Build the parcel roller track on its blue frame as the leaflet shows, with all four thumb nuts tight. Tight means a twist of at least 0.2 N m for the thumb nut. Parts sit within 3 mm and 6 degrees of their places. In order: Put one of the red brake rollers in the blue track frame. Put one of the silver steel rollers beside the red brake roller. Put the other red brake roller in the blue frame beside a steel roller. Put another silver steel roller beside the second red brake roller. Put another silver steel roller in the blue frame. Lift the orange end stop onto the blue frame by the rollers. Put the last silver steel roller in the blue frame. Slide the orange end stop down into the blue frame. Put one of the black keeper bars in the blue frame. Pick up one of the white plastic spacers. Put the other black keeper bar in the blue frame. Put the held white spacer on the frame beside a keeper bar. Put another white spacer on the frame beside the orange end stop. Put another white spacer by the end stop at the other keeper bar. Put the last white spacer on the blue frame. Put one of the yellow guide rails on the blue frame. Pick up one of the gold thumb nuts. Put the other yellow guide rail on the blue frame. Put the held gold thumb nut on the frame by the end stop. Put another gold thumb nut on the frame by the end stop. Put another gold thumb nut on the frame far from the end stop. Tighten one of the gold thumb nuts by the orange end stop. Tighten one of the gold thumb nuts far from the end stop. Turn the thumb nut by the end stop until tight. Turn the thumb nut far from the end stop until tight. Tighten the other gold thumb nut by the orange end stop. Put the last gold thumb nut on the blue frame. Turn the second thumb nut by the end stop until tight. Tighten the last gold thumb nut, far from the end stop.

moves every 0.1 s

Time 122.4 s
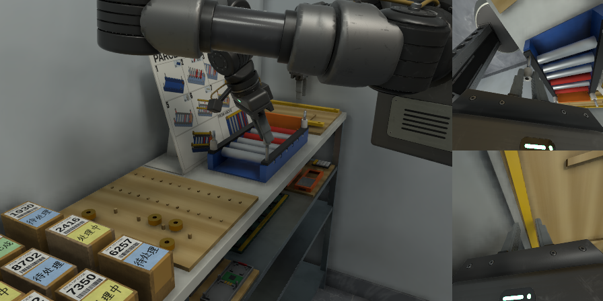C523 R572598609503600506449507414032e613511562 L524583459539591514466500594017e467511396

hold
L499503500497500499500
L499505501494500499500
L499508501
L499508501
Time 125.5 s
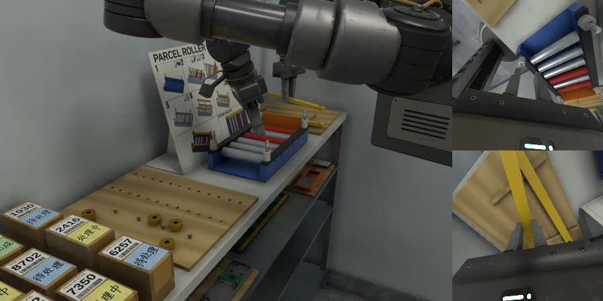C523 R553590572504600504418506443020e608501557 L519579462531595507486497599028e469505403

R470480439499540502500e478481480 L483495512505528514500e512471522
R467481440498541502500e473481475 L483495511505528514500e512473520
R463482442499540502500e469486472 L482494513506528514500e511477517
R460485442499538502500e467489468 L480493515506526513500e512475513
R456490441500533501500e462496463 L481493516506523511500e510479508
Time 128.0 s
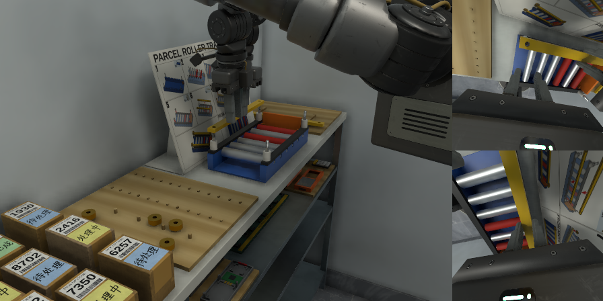C523 R510583506500600500413500549020e571499514 L506575472506599509548490587028e476489413

R501511500
R501509500
hold
hold
hold
hold
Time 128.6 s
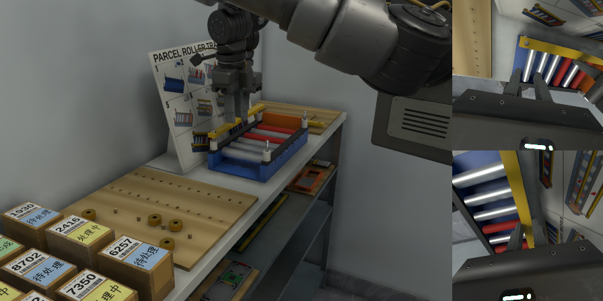C523 R510586506499600500413500549020e570501515 L506575472506599509549490587028e476489413

R501499498
R501500496500500499500
R501502496
R501504498
R501505502
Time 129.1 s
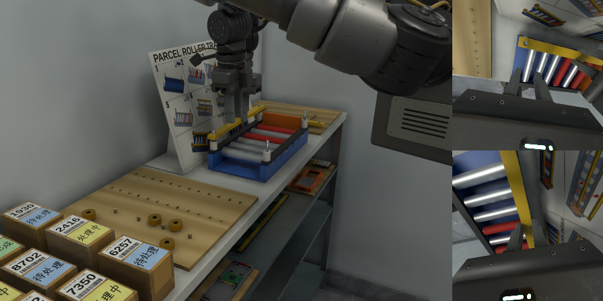C523 R510587506500600500413500549020e570501514 L506575472506599509549490587028e476489413

R500504505
R499504504
R498504502
R499504501
hold
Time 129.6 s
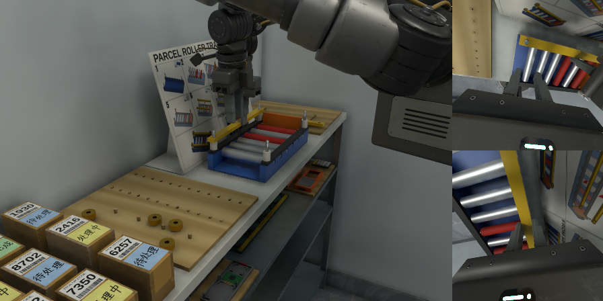C523 R510589506501600499413501549020e569503513 L506575472506599509549490587028e476489413

hold
hold
R499500501501500501515 L496503491500500500510
R499500501501500501511 L491507481
L483512464499500501500
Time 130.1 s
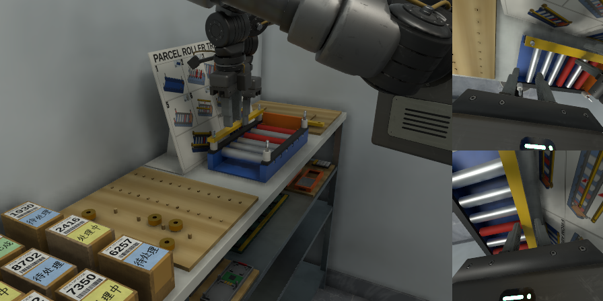C523 R509589507500600500413500549034e569503514 L504577468505599509549490587038e475490410

R500499499500500500500 L478516450498500502500
R500492499 L476518439497500502500
R502485501500499500500 L476518435e491515438
R509482509500491500500 L474519433497500501500
R518484519500482500500 L472520435
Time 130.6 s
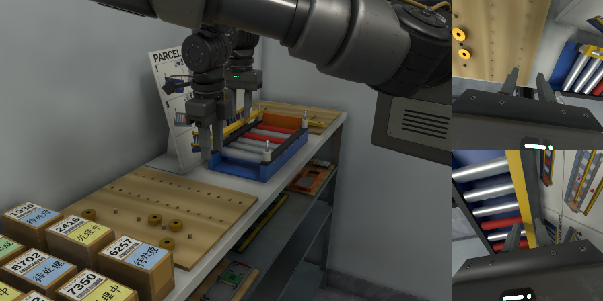C523 R511584508500600500410500543031e571500515 L492586438503600505549494587038e470497384

R527486531500473500505 L472521436497500502500
R533489539500467500500 L473522437497500502500
R538493543500465499500 L475521440497500502500
R540496545500465499497e535479536 L477520444497500502500
R537497545500465500500e534481531 L482514458
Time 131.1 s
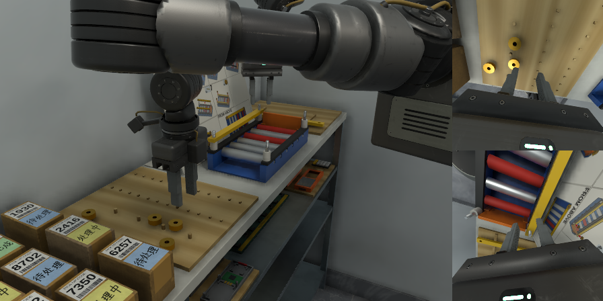C523 R528580528500600500401500489034e585490533 L479596409501600501549498587038e474511353

R534499547500465500500e533484527 L487508473498500501500
R530506549500469500500e527495525 L493503487
R525513549500473500500e522507525 L497500496
R520519543500472500500e516518524
R516522537500469499500e512521520
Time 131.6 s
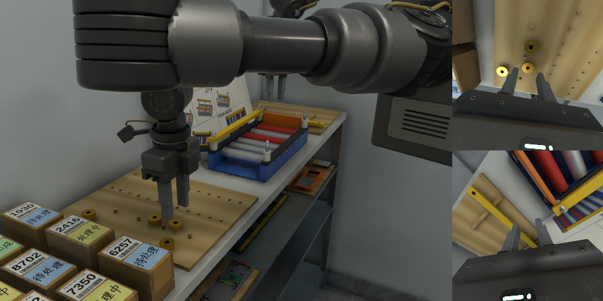C523 R540585550500600500419500442033e598489545 L477597404500600500549500587038e476514346

R513523534500467500500e510524519
R513523534500468500500e510526518
R512521529500475500500e509521514
R510515522501483500500e506512508
R505508511501491500500
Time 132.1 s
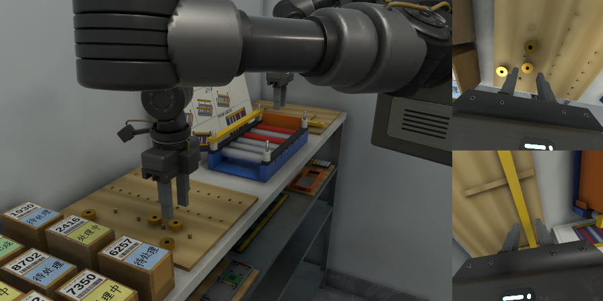C523 R546595563500600500450500414033e602499553 L477597404500600500549500587038e476514346

hold
R500500500
hold
hold
hold
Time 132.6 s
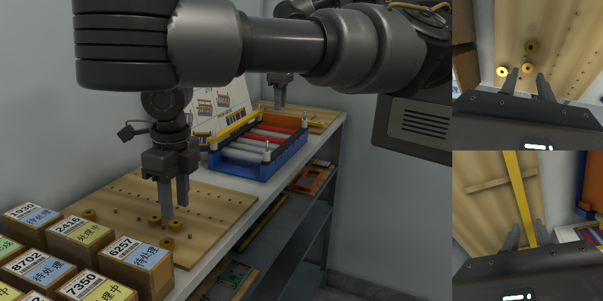C523 R546595564500600500451500413033e602500553 L477597404500600500549500587038e476514346

R494499505500500501500 L499508500
R485499510e491511497 L498516500e499501503
R474500517501500502500 L498521501
R467502520501500502500 L499520501
R469502519502500503500 L500514501
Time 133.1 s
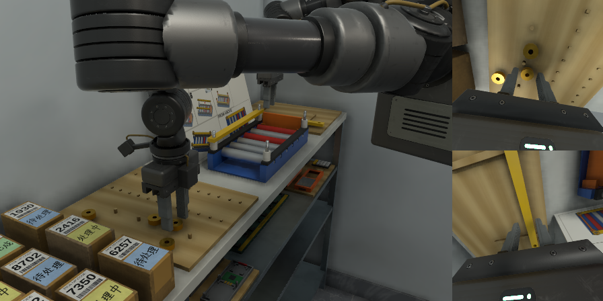C523 R536595571498600501451500413033e595505549 L476605405500600500549500587038e475515348

R477501514e478517484 L500507500500500501475
R489500508e488514492
R497500504e495508497
L501499500
L501498500
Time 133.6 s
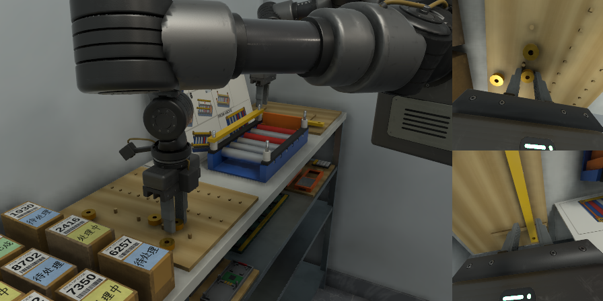C523 R531595573496600502451500413033e589510545 L476606405500600500549501587026e475515349

L501491501
L503483504501500500500
L515477518501500499500
L529476533501500499500
L539476545502500498500e487473548
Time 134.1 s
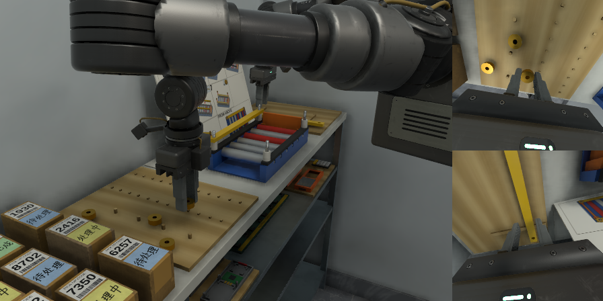C523 R531595573496600502451500413033e589510545 L483597413500600501549499587026e473511354

L542475549502500498500e488471554
L542475550502500498500e491470559
L542475550502500498500e495472563
L543475551502500498500e501470566
L544474551502500498500e507469566
